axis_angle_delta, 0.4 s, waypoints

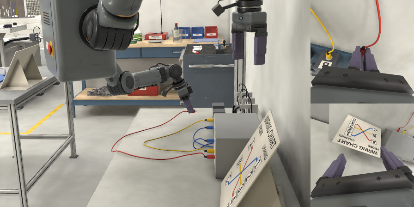R 389 -367 453, 0 0 -100, 0 100 0, 94. L 613 457 68, 36 -12 -93, 33 95 0, 13. Base. Camera -266 -1352 643, 35 90 -26, 93 -37 -3

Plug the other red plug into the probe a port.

right position: 0.0 0.0 0.0
left position: 4.1 -1.2 -0.8; rotation: 0.02 0.00 -1.00 8.6; gripper: 0.0
base: 0.0 0.0 0.0
